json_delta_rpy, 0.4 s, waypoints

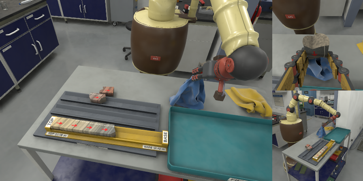R 536 198 184, -73 -7 -68, -7 100 -2, 46. Base. Camera 1110 5 583, -74 -9 -67, -15 99 3

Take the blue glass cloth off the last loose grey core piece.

{"arm": {"position": {"x": 87.3, "y": 24.2, "z": 85.1}, "rotation": {"roll": 2.1, "pitch": -26.5, "yaw": -0.2}, "grip": 0.28}}
